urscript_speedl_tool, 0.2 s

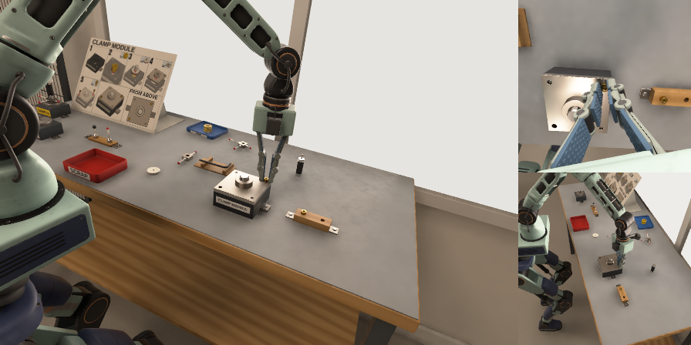R 63 388 684, 1 100 -1, 100 -1 -8, 11. Base. Camera 468, 5 49 87, 99 -11 0

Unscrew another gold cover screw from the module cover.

speedl(in_tool([0.004, 0.003, 0.005, 0.00, 0.02, -2.27]), a=5)
rq_move(255)
set_base([0.000, 0.000, 0.00])
